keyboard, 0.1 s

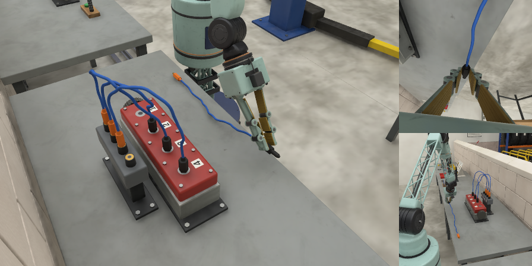R 200 706 693, 36 79 -49, 76 5 65, 24. Camera 798, 0 70 72, 100 0 0

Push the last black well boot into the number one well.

> a4 r11 w3 q2 j1 x24
